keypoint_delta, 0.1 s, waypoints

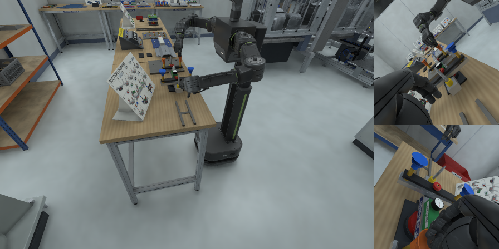R -44 516 1357, 0 100 0, -18 0 -98, 0, tips 13 37 102, 19 43 104, 6 42 103, -9 34 52, -17 33 47. L 11 524 849, -8 94 33, 23 34 -91, 52, tips 13 -7 105, 20 -71 106, 6 -72 105, -9 -34 55, -18 -33 50. Base. Camera 1595, 1 67 74, 100 -2 0

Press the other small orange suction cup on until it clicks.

R500506500500500500500500500t500495501i501504501m500504501r500500502l500500502 L499500501502501496500498504t500500500i500500500m500500500r500500500l500500500 B500500500
